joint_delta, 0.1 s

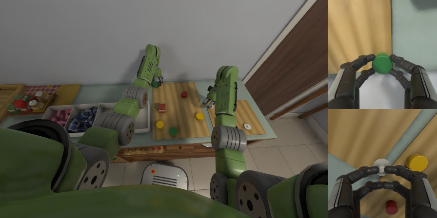R joints 3 3 76 29 128 137 -15, 568 -227 64, 1 0 -100, -76 65 0, 8, tips 18 -13 130, 18 11 130, -18 6 127, -18 -6 127. L joints -3 54 11 37 137 123 56, 707 166 64, 5 0 -100, -9 100 0, 31, tips 19 24 146, 18 -23 146, -18 -23 146, -18 23 146. Torso joints 678. Base. Head 9 57. Camera 105 9 670, 53 8 -84, 15 -99 0

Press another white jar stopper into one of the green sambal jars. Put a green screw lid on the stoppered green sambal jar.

R431505532468485520410492t500507496i500487493m500493496r500507496 L530430591555407632542485t500489496i500514495m500515495r500485495 B500500500 E501500
